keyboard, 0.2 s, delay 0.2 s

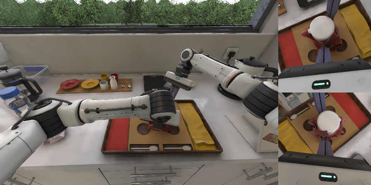R 146 413 401, -31 90 -31, -71 0 71, 2. L 84 425 305, 10 89 44, 97 0 -24, 2. Base. Head -3 39. Camera 467, 0 63 78, 100 0 0

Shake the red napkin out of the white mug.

R> f3 x2 L> x2
